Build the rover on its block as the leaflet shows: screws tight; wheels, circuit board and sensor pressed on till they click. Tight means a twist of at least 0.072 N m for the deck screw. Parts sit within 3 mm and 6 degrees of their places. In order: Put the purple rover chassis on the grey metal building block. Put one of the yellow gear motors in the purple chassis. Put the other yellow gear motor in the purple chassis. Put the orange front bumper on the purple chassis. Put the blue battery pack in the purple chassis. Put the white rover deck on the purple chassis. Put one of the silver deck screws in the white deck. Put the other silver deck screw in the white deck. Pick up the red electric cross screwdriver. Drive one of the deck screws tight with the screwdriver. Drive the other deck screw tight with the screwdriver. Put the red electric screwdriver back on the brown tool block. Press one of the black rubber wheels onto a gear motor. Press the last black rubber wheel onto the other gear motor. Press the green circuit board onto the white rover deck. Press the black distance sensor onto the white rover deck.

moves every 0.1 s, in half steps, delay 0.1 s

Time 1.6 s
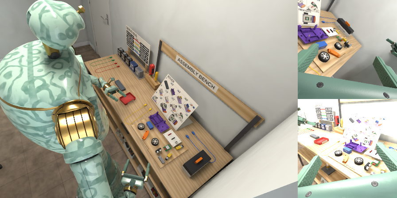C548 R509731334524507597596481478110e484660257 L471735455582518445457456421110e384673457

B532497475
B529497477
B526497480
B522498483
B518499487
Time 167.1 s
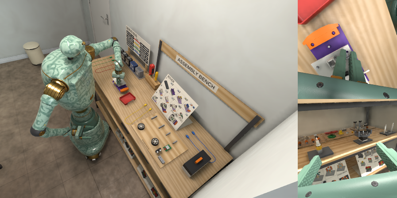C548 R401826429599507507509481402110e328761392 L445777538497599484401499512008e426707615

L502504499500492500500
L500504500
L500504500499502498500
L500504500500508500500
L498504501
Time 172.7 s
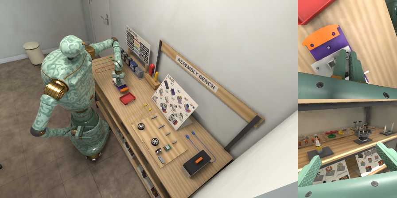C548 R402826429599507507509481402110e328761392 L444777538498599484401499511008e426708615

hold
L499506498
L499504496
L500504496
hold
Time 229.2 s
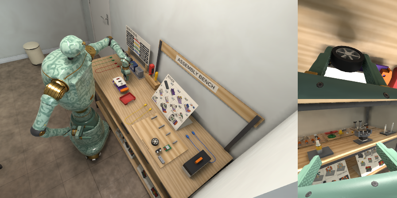C548 R401826429599507507509481402110e328761392 L458783569501600500555499417059e412708622

L487536516
L496532506
L500518500
hold
hold
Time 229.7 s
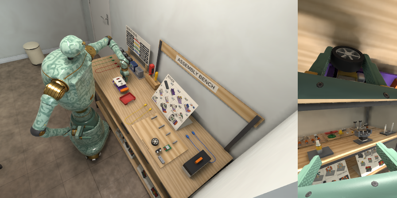C548 R402826429599507507509481402110e328761392 L457789571501600500555500417059e411709622

hold
L497498497
L493498494500498500500
L491498493
L491500495
L490500495
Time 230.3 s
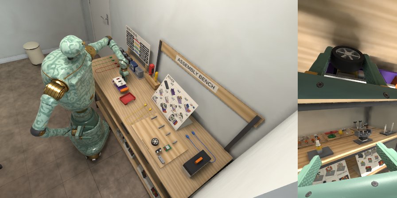C548 R402826429599507507509481402110e328761392 L455789570501600500556500417059e411709622

L489498494
L491498495
L494500496
hold
L499498498
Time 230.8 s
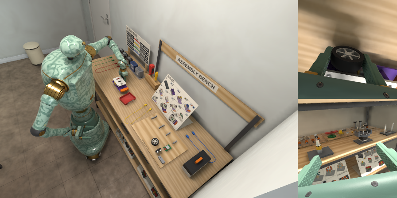C548 R402826429599507507509481402110e328761392 L453789569501600500556500417059e410709623

hold
hold
L500500500499500498511
hold
hold
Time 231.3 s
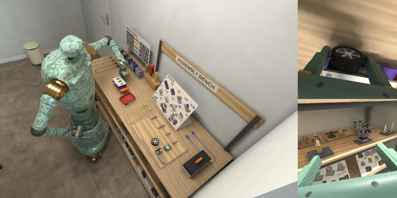C548 R402826429599507507509481402110e328761392 L453789569502600500556499417070e410709623

hold
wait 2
L503480501
L506462504499502503500
L509454505497512503500
L509456505497522503500
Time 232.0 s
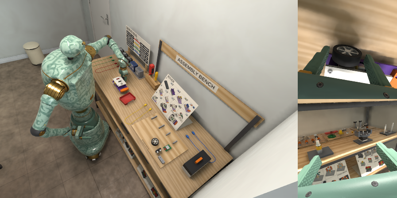C548 R402826429599507507509481402110e328761392 L454783569501600499553499415070e409707623

L505462502497532503500
L503468501495536504500
L502470499495538504500
L500472500495538504540
L499472498494538502500
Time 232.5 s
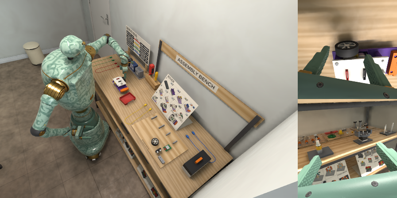C548 R402826429599507507509481402110e328761392 L455774570497600496523497403081e408705624

L499470498494538502500
L497470497494540502500
L499470496494540502500
L498472494493538503500
L498472494493538503500
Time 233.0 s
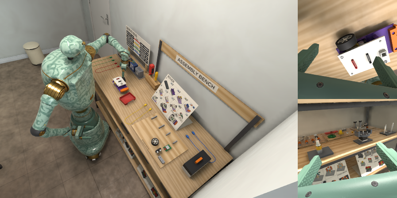C548 R402826429599507507509481402110e328761392 L455766569493599492487491401110e407703624

L495472493493538505500
L494474491491538506500
L494482485491536504500
L495490481489536504500
L493506481489536504500
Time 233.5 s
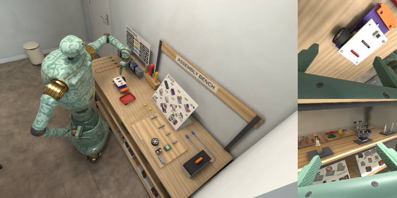C548 R402826429599507507509481402110e328761392 L454761566486598488454483413110e409704623

L495518487487536505500
L494524491487536505500
L493526494487536505500
L492526497486536503500
L492526497486534503500
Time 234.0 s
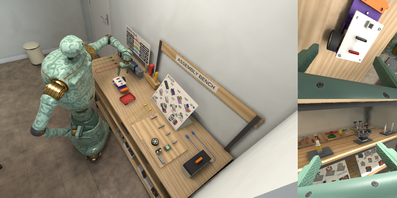C548 R402826429599507507509481402110e328761392 L452767564476596483429471436110e412706622

L491526499490524502500
L489524500494514500500
L494516500
hold
L500500500
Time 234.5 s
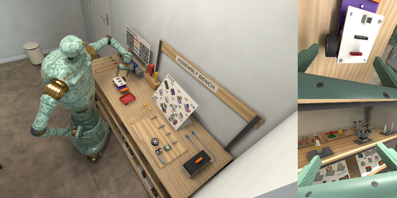C548 R402826429599507507509481402110e328761392 L450772563473594481422467447110e412707622

hold
L498502501
L493516503502500499500
L485530506
L484534504504502499500
L486528503
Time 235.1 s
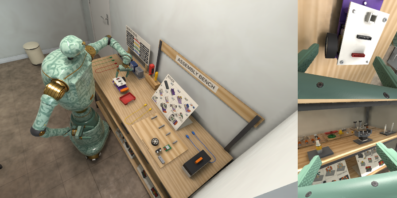C548 R402826429599507507509481402110e328761392 L448777564473595482422468447110e411708622

L489522500
L492518501
L492516501
L494514500
L496512500
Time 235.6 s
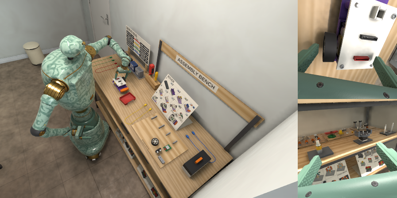C548 R402826429599507507509481402110e328761392 L446782564474595483421469447110e411708623

L496510500
hold
L498500501500500500460
hold
L497498499
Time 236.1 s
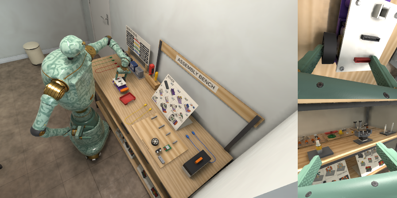C548 R401826429599507507509481402110e328761392 L445783565474595483421469447087e410708623

hold
hold
hold
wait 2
L497504497498500501522
hold
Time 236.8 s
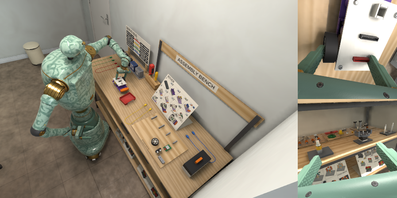C548 R402826429599507507509481402110e328761392 L445783564475595483421470446086e410708623

hold
hold
hold
hold
L506482500
L516464496
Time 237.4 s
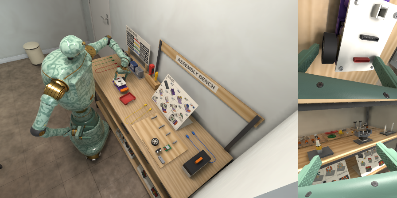C548 R402826429599507507509481402110e328761392 L445782564474595483421469447108e410708623

L531444486497502497500
L546436469494506491500e525494492
L555448442493506483500
L557466415493506477465
L551478400495508472500
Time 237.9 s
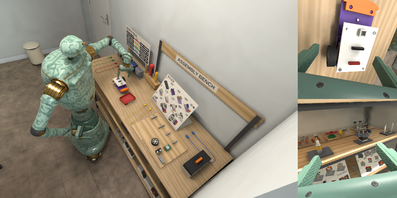C548 R402826429599507507509481402110e328761392 L457769552484597479416476451097e419709619

L543482395499508470500
L535486392499506470500
L530490389499504470500
L523492388500504472500
L516492388501506474500
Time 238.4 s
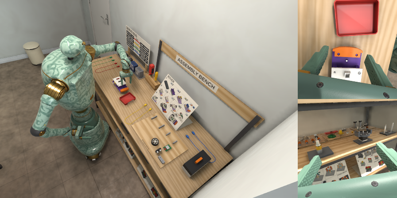C548 R402826429599507507509481402110e328761392 L466765524508597479410498456073e438715604

L512494388502506478500
L507496388500506483500
L502498385497508488500
L500498386496510491500
L498500385493510494500
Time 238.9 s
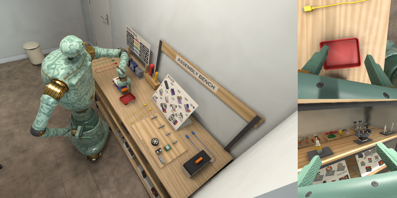C548 R402826429599507507509481402110e328761392 L468764494520595478408511463073e454718578

L495500384490512497500
L491502383487514501500
L487506385484516504500
L484510384479518506500
L482512383475520508500
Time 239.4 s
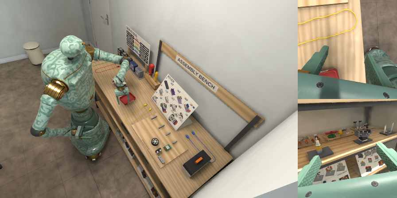C548 R402826429599507507509481402110e328761392 L465765463515592464403506474073e458724555

L478516384472520507500
L475520387470520505500
L469526390465518503500
L467530395464518501500
L462534399463518499500e451574453
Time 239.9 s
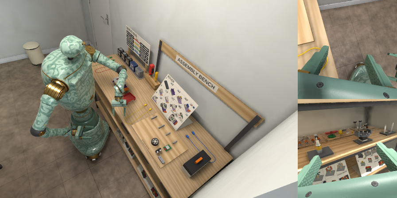C548 R402826429599507507509481402110e328761392 L458771433502580439400496492073e452737538

L458540405463516498500
L454548415466512496500
L455548430470510495500
L463540450478506494500
L475530469485502495500
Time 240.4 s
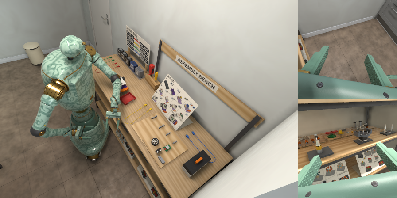C548 R402827429599507507509481402110e328761392 L447781412496561421400499504073e439752527

L486516486492500497500
hold
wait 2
L500500500
hold
B500498502
